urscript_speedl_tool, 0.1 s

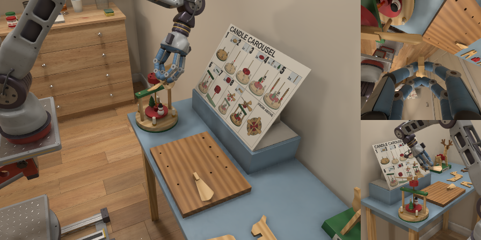R -57 452 810, -36 79 -50, 81 0 -58, 6, tips 18 -10 146, 18 13 146, -18 6 145, -18 -4 146. Base. Camera 727, 0 62 79, 100 0 0

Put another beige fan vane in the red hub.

speedl(in_tool([0.036, -0.234, -0.029, 0.37, -0.06, 0.47]), a=5)
rq_move(255)
set_thumb([0.000, 0.000, 0.000])
set_index([0.000, 0.000, 0.000])
set_middle([0.000, 0.000, 0.000])
set_ring([0.000, 0.000, 0.000])
set_base([0.000, 0.000, 0.00])
